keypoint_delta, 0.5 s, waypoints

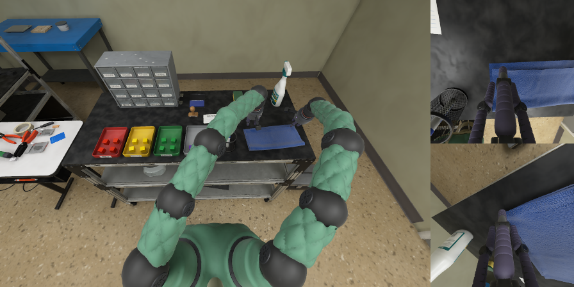R 477 749 671, 4 92 38, 12 37 -92, 34. L 202 694 637, 8 97 25, 81 -21 55, 32. Camera 790, 0 82 57, 100 0 0

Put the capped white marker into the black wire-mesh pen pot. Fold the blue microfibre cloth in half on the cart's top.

R500515500 L500500500
